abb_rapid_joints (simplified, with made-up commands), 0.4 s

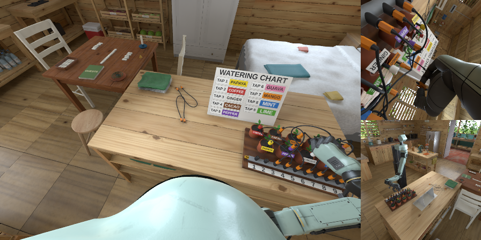R joints 67 33 77 80 -82 -151, 560 -528 1020, 88 -43 -17, 45 89 4, 2, tips 21 40 128, 24 68 131, 8 54 76, -14 52 67. Torso joints 602. Base. Camera 102 18 1575, 59 15 -79, 25 -97 0
MoveAbsJ [67.4,32.7,77.0,79.7,-81.6,-151.2], v10, fine, tool0;
g_MoveTo 1.6;
Set_thumb [21.4,40.2,128.5];
Set_index [24.4,68.0,131.1];
Set_middle [8.1,53.8,75.9];
Set_ring [-13.6,52.0,67.0];
Set_torso [602.0];
Set_base [0.0,0.0,0.0];

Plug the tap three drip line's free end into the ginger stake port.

MoveAbsJ [67.3,31.6,73.9,80.4,-80.7,-156.0], v80, fine, tool0;
g_MoveTo 0.0;
Set_thumb [22.6,45.9,126.9];
Set_index [25.4,62.2,128.2];
Set_ring [-13.6,52.2,67.7];
